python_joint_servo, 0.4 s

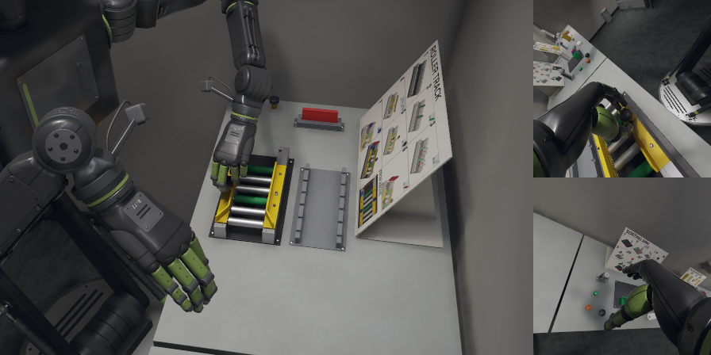R joints 82 49 -48 112 -115 104 -131, 487 -229 373, 0 0 -100, 100 0 0, 96, tips 15 -12 123, 21 106 124, 4 106 125, -13 107 122, -28 104 102. L joints 74 76 -104 125 100 -41 -50, 302 213 81, -1 0 -100, -9 100 0, 36, tips 15 -22 124, 24 -72 125, 6 -73 125, -10 -40 66, -21 -39 60. Torso joints 460. Base. Camera 807 -580 991, -33 64 -70, 88 47 1
right.servo_j([1.423, 0.859, -0.838, 1.960, -2.000, 1.813, -2.280])
right.gripper.move(0.096)
right.move_thumb(0.015, -0.012, 0.123)
right.move_index(0.021, 0.106, 0.124)
right.move_middle(0.004, 0.106, 0.125)
right.move_ring(-0.013, 0.107, 0.122)
right.move_little(-0.028, 0.104, 0.102)
left.servo_j([1.299, 1.331, -1.807, 2.178, 1.737, -0.713, -0.870])
left.gripper.move(0.036)
left.move_thumb(0.015, -0.022, 0.124)
left.move_index(0.024, -0.072, 0.125)
left.move_middle(0.006, -0.073, 0.125)
left.move_ring(-0.010, -0.040, 0.066)
left.move_little(-0.021, -0.039, 0.060)
torso.move(0.460)
base.move(0.000, 0.000, 0.000)

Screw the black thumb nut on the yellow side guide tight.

right.servo_j([1.423, 0.858, -0.839, 1.959, -2.001, 1.812, -2.281])
left.servo_j([1.206, 1.426, -1.806, 2.358, 1.029, -0.557, 0.109])
left.move_thumb(0.015, -0.021, 0.124)
left.move_index(0.024, -0.073, 0.125)
